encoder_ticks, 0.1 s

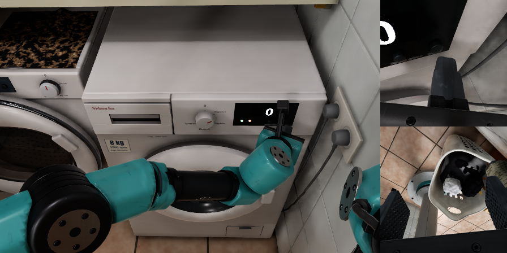R joints -4 42 89 -26 53 20, 692 -269 931, 0 0 -100, 0 -100 0, 94. L joints -9 94 36 -121 35 116, 983 24 762, 88 23 -41, 25 -97 0, 0. Camera 453 -167 1380, 47 47 -75, 68 -73 -3
2003,2530,3065,1758,2646,2280,94,1951,3123,2454,667,2441,3369,0

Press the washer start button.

2003,2530,3065,1758,2646,2280,94,1950,3102,2497,641,2453,3402,0
